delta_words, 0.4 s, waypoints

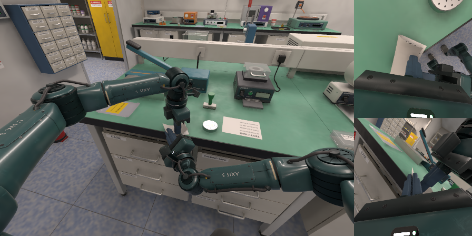R -30 399 423, -35 0 94, 58 -79 21, 2. L 2 403 439, 1 100 1, 40 0 -92, 0. Head 15 38. Camera 1268, 0 61 79, 100 0 0

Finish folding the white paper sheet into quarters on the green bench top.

R right 4 up 3 away 3 tipnear 4 tipleft 9 close 2 L left 2 down 10 near 2 tipnear 1
